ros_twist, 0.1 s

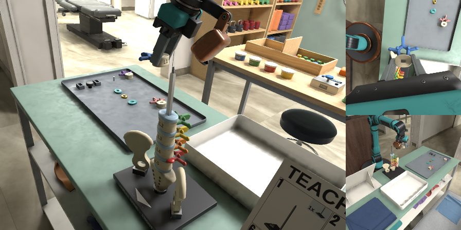R 677 10 1078, -14 32 -94, 91 40 0, 41. Camera 337 -446 1268, 56 65 -52, 79 -60 10

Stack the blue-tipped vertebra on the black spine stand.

twist: {linear: {x: -0.032, y: -0.084, z: 0.091}, angular: {x: 0.00, y: 0.01, z: -1.66}}
gripper: {position: 0.031}
